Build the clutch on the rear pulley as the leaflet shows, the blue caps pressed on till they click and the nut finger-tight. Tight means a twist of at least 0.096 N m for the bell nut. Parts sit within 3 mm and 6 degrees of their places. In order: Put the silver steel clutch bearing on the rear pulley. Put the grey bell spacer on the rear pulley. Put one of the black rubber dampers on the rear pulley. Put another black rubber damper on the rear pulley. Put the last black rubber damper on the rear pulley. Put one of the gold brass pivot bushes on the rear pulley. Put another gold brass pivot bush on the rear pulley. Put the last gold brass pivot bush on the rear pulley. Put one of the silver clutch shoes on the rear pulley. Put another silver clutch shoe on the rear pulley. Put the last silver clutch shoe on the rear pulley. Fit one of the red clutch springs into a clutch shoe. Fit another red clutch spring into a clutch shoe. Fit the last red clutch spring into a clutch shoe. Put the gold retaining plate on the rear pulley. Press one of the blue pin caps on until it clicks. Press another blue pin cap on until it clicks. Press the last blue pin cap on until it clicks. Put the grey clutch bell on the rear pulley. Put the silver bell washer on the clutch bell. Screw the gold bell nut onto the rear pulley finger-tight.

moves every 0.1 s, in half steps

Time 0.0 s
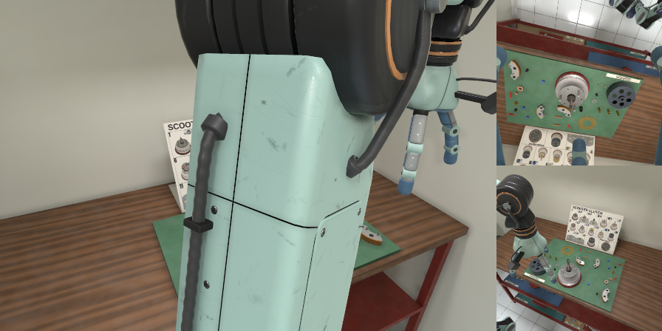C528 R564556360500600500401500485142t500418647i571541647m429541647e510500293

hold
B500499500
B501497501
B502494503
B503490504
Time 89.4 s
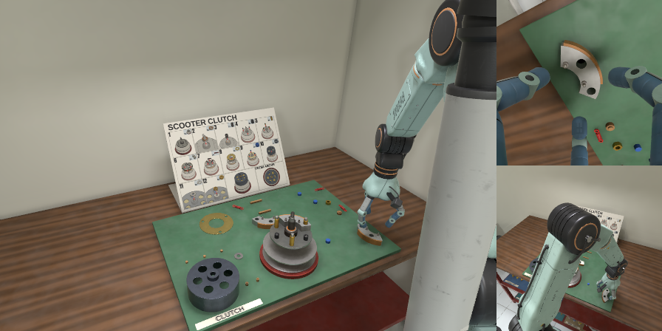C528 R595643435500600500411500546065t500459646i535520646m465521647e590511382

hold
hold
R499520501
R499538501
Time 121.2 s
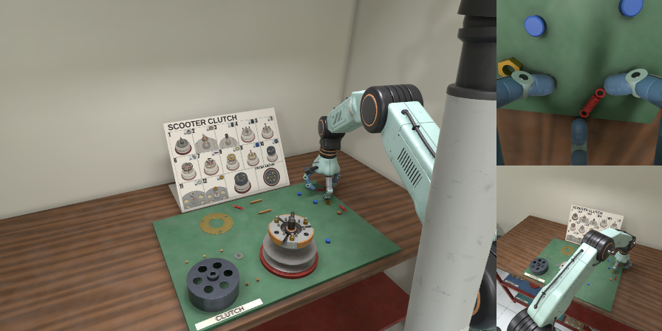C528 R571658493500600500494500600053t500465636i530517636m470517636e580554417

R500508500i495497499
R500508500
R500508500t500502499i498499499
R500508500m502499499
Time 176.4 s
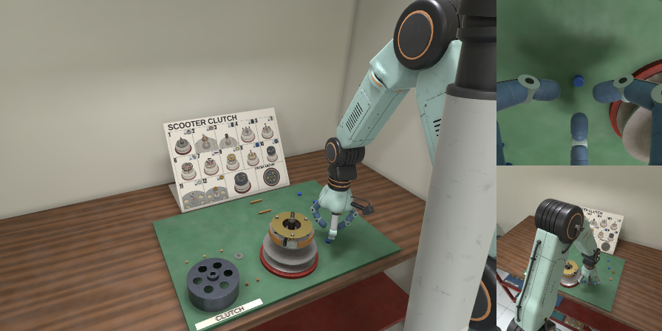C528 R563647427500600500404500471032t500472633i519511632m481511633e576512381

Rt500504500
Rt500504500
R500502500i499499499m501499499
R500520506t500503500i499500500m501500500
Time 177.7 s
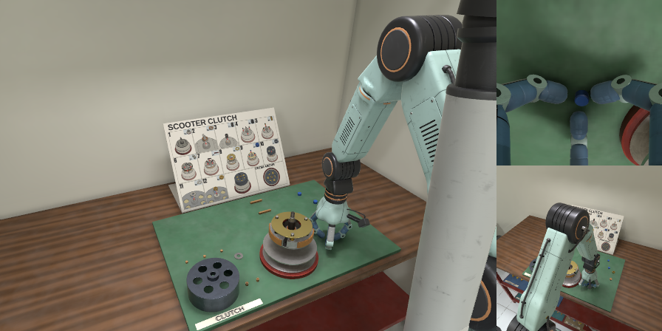C528 R563658429500600500404500471026t500479633i518510632m482510632e574519389

Rt500506499
Rt500505500i496498500m504498500
Rt500503500i496498500m504498500
Rt500503500i496498500m504498500
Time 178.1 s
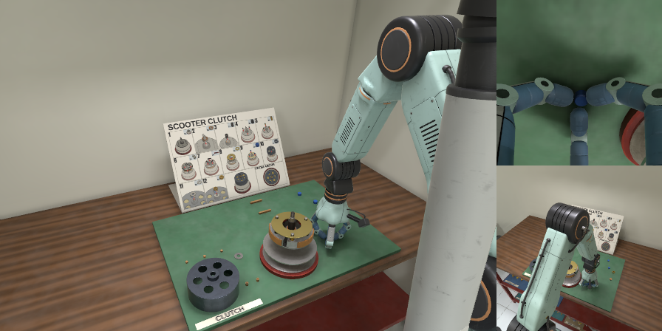C528 R563658429500600500404500471014t500485632i514508632m486508632e574519389

Rt500503500i496498500m504498500
Rt500504500i496498500m504498500
Rt500504500i498499500m504498500
Rt500500499i498499498m502499498
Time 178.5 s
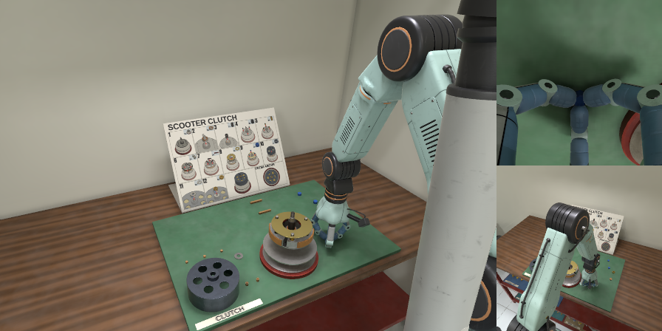C528 R563658429500600500404500471009t500488633i511507633m489507633e574519389

Rt500502497i495497496m504497496
hold
Rt500503499m504497498
Rt500504498i495497497m505497497
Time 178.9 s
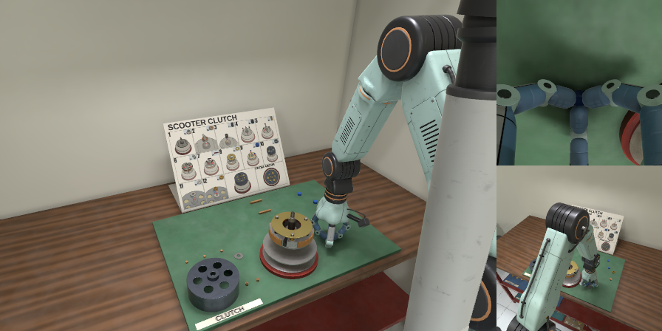C528 R563658429500600500404500471008t500487632i510506632m490506632e574519389

R499488499
R497468497t500505497i494496496m506497496
R491440492i493496496m507496496
R484414482
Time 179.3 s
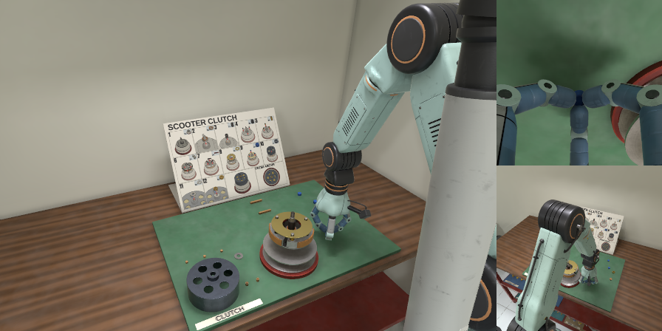C528 R561648427500600500404500471008t500488632i510506632m490506632e575514383

R470406470
R455412461500502500500
R443422452499504499500
R435430447497506500500
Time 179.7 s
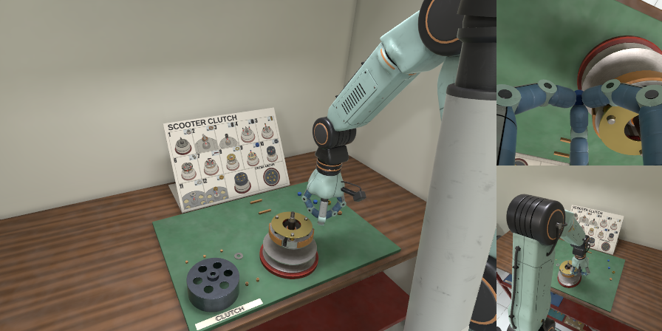C528 R551629418501600501404501473008t500488632i510506633m490506633e577504366

R433436445
R438444447499504501500
R443462452499504501500
R449480458
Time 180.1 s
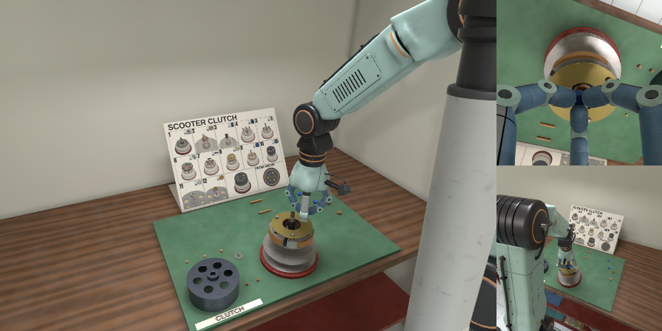C528 R538619407501600501403501476008t500488632i510506633m490506633e579500355

R459504468499502501500
R469528478
R480538489i493495494m507496494
R490534496
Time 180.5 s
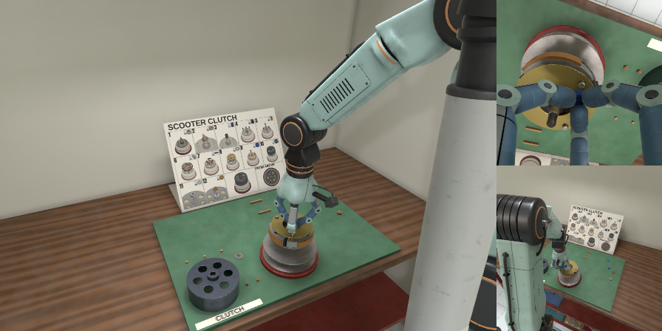C528 R532624403500600501403500477008t500488632i510506633m490506633e576501356

R497520497
R500510497
hold
hold
hold
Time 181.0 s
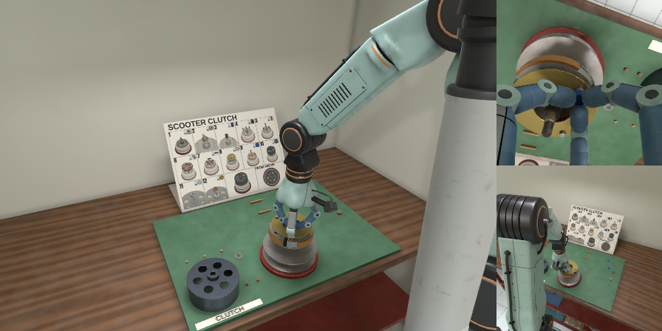C528 R531626402500600500403500477008t500488632i511506633m490506632e574502358

R497504503
R497508503501500501500
R499510501
R500510500
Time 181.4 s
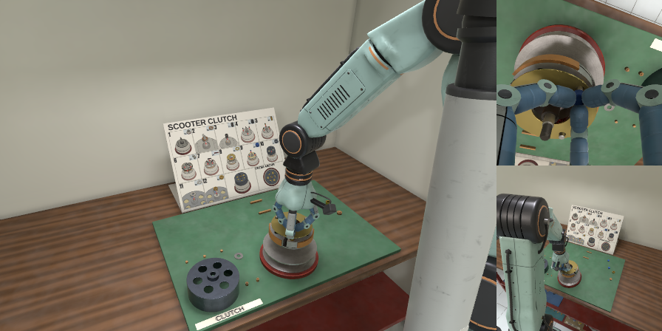C528 R531628403499600501403500477008t500488632i511506633m490506632e574502359

R501508499
R501508499
R501510499
R499510499
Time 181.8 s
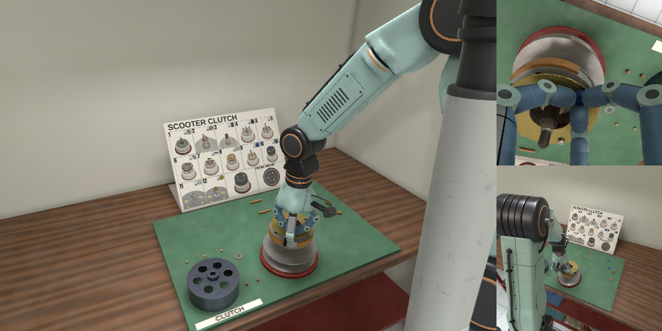C528 R531629402499600501403500477008t500487632i511506632m490506632e573503359

R500510500
R499510501
R499506501
R499502501t500505498i493495496m506495496
R499500501
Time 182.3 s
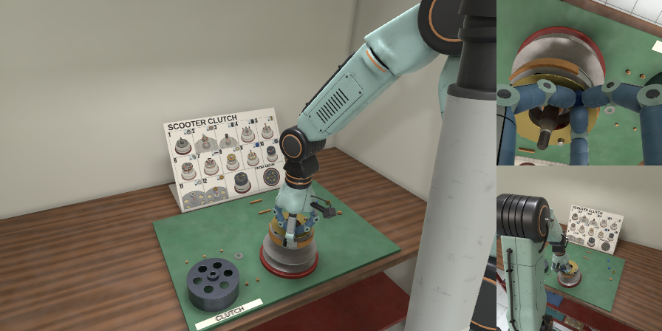C528 R531630402499600501403500477008t500487632i511506632m490506632e573503360

R500498500t500504498i495497497m505497497
R500498500t500501499i498499499m502499499
Rt500499499i501501499m499501499
Rt500497499i503502499m497502499
R500498500t500494500i505503500m495503500
Ri506503501m494504501
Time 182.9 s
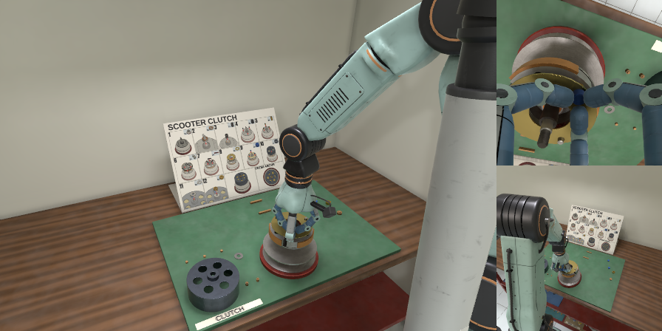C528 R531629402499600501403500477014t500484631i513507632m488507631e573503359

Rt500496501i504503501
hold
Ri501501500
Rm499500500
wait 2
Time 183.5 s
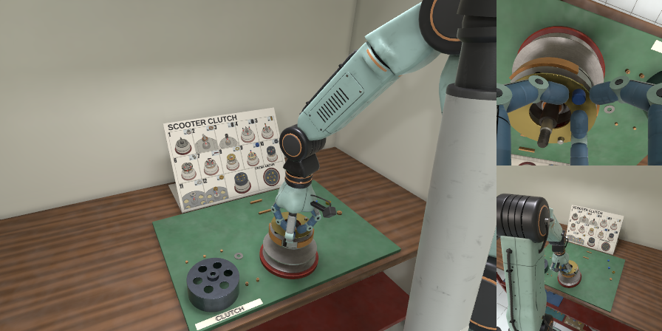C528 R531629402499600501403500477023t500480632i517510632m483510632e573503359

R500476503
R500452511
R507444535
R516446564t500499500i501501500m499501500
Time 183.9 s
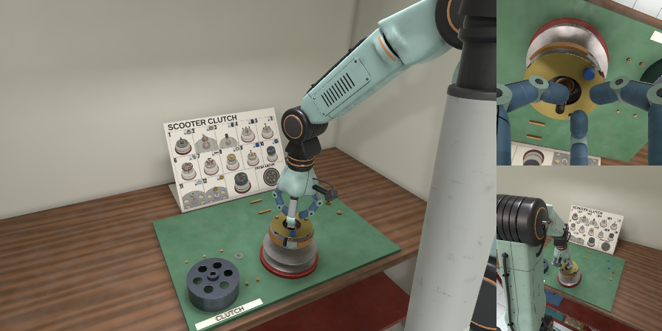C528 R532619408499600501403499477023t500480632i517510632m483510632e576501357

R519468583
R520492590
R522514595
R523526599
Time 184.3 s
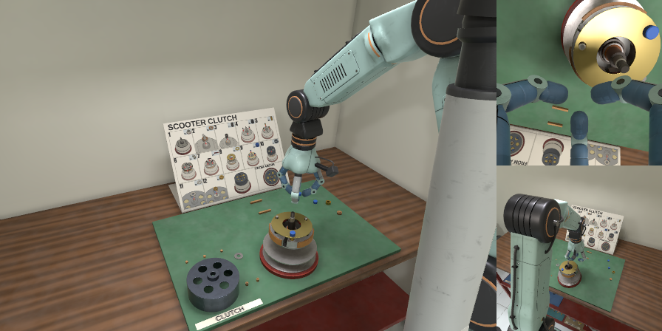C528 R537618428499600500403499476025t500479632i518511633m482511633e574505365

R522530597
R522530597501502499500
R525528600
R526526605
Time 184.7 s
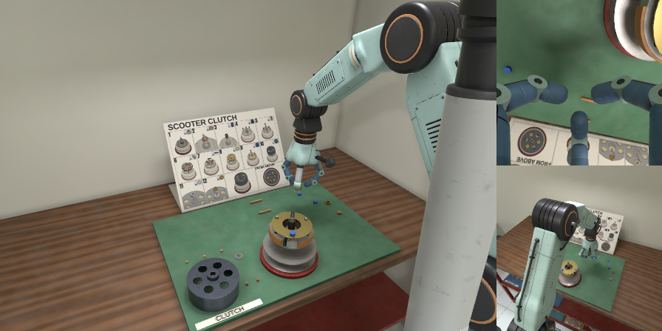C528 R542624450500600500403500477025t500479632i518511633m482511633e571513381

R525526606
R520526605
R519532603501500499500
R520538602
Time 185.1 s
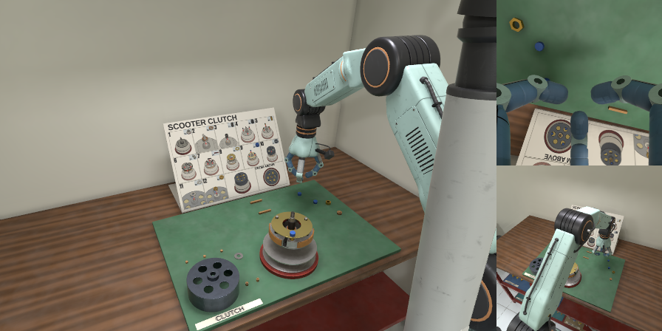C528 R547631473500600499403500477025t500479632i518511633m482511633e570527397

R517544590
R513548575
R509554557
R503556537
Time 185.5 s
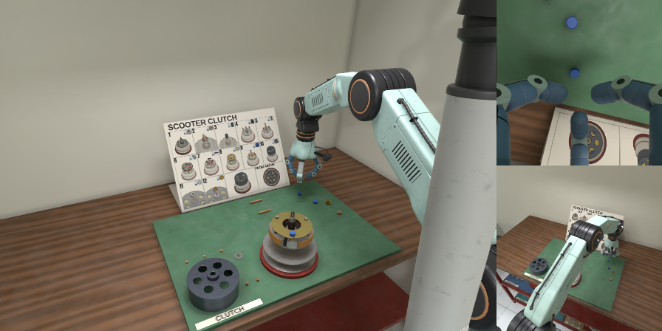C528 R550642488500600499403500477025t500479632i518511633m482511633e570544410

R502546518
R501530507
R500516500
hold
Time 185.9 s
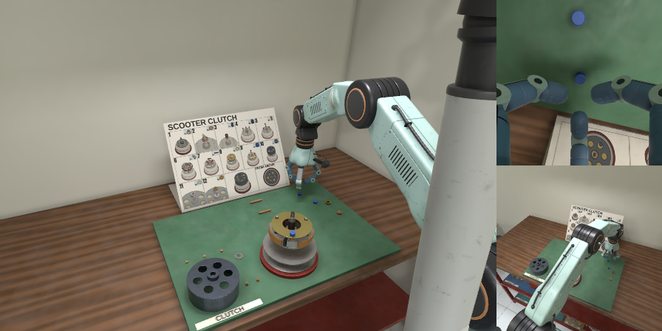C528 R550648490500600500403500477025t500479632i518511633m482511633e570549413

hold
hold
R500520500
R500540500
R501546501
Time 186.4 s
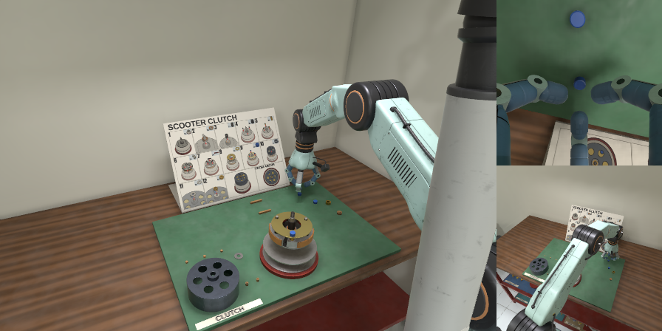C528 R550651490500600500403500477025t500479632i518511633m482511633e570552414

R501538501
R501526499
R500514500
hold
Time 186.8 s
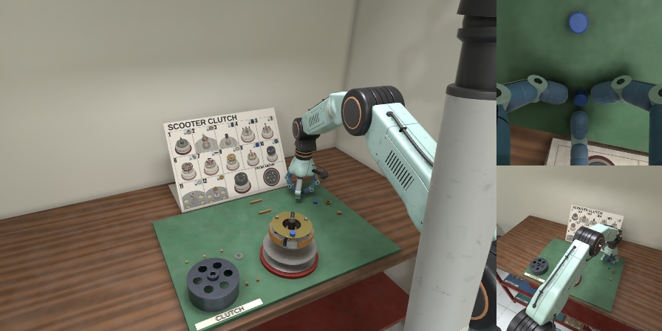C528 R550658490500600500403500477025t500479632i518511633m482511633e570555415

hold
Rt500505500i496497500m504497500
hold
Rt500505500i496497500m504497500
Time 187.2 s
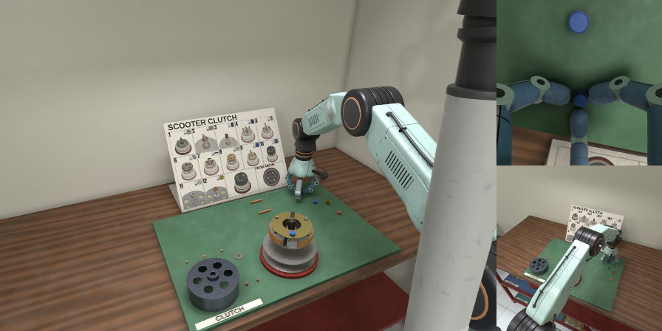C528 R550658490500600500403500477019t500483632i516509633m484509633e570555415

Rt500504500i496498500m505498500
Rt500504500i496498500m505498500
Rt500504500i496498500m505498500
Rt500504500i496498500m504497500
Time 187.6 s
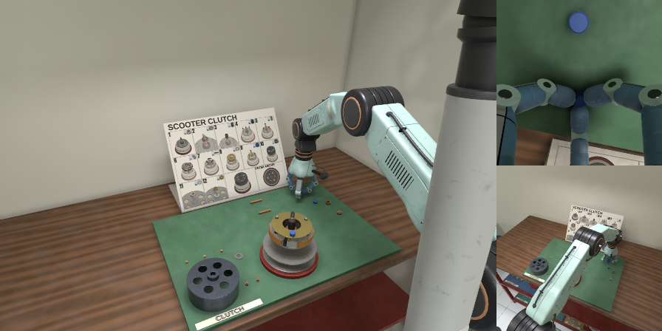C528 R550658490500600500403500477010t500487633i512507633m489507633e569555415

Rt500500499i498499498m502499498
Rt500502498i495497496m504497496
hold
Ri496498497
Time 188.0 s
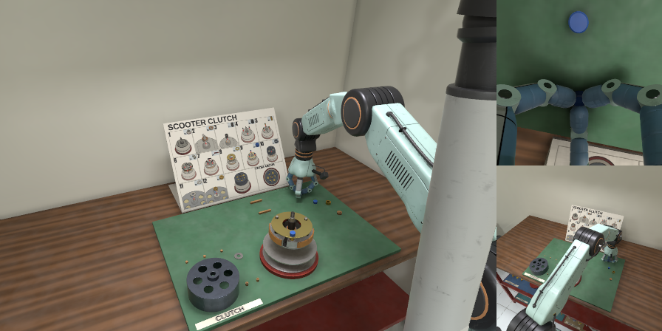C528 R550658490500600500403500477008t500487632i511506632m490506632e570555415

Rt500502498
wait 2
R497478494
R494454483
R484438456
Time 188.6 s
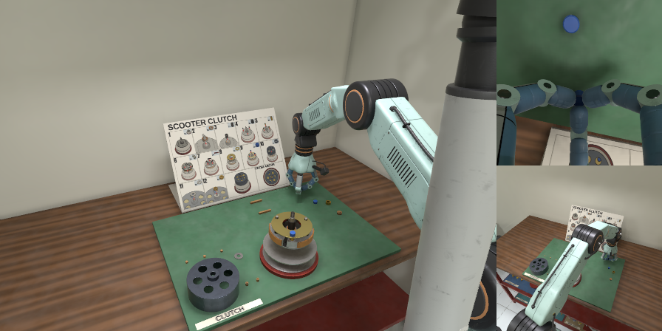C528 R550653488500600500403500477008t500487632i511506632m490506632e569550413

R476436431t500503498i495497497m505498497
R467438414t500504498i495497496m506497496
R463448407i494496496
R459458405
